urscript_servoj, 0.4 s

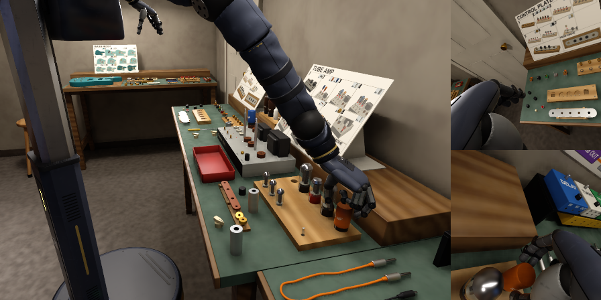R joints 6 76 -61 60 34 -23 106, 292 -748 74, 0 0 -100, 34 -94 0, 42, tips 15 18 124, 24 75 125, 6 75 125, -10 41 66, -21 39 60. L joints 33 73 -17 129 63 -84 43, 459 330 454, 0 0 -100, -100 0 0, 96, tips 15 12 123, 21 -106 124, 4 -106 125, -13 -107 122, -28 -104 102. Torso joints 930. Base. Camera -291 -955 450, 64 66 -38, 72 -69 0
servoj([0.1051, 1.3247, -1.0583, 1.0396, 0.5881, -0.4007, 1.8562]) # right
rq_move(144) # right
set_thumb([0.015, 0.018, 0.124]) # right
set_index([0.024, 0.075, 0.125]) # right
set_middle([0.006, 0.075, 0.125]) # right
set_ring([-0.010, 0.041, 0.066]) # right
set_little([-0.021, 0.039, 0.060]) # right
servoj([0.5687, 1.2797, -0.3023, 2.2562, 1.1039, -1.4745, 0.7419]) # left
rq_move(0) # left
set_thumb([0.015, 0.012, 0.123]) # left
set_index([0.021, -0.106, 0.124]) # left
set_middle([0.004, -0.106, 0.125]) # left
set_ring([-0.013, -0.107, 0.122]) # left
set_little([-0.028, -0.104, 0.102]) # left
set_torso([0.930])
set_base([0.000, 0.000, 0.0000])

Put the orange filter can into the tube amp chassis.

servoj([0.1061, 1.3234, -1.0584, 1.0375, 0.5896, -0.4004, 1.8534]) # right
rq_move(176) # right
set_thumb([0.015, 0.025, 0.124]) # right
set_index([0.024, 0.068, 0.125]) # right
set_middle([0.006, 0.068, 0.125]) # right
set_base([0.000, 0.000, 0.0001])
